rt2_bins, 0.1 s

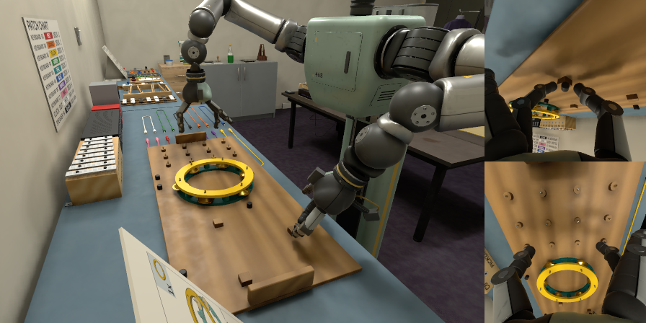R 506 -191 938, 0 0 -100, -100 9 0, 100, tips 0 -60 145, 23 100 131, 0 58 147, -23 103 129. L 445 303 857, 30 -39 -87, 76 64 -2, 26, tips 0 23 145, 23 -102 129, 0 -21 146, -23 -102 129. Base. Camera 769 685 1239, -39 -81 -43, -90 44 0

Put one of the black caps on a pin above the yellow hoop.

0 128 128 128 128 128 128 52 128 128 128 128 128 128 128 128 128 128 128 128 128 128 127 128 127 129 202 128 128 128 128 128 128 128 128 128 128 128 128 128 128 128
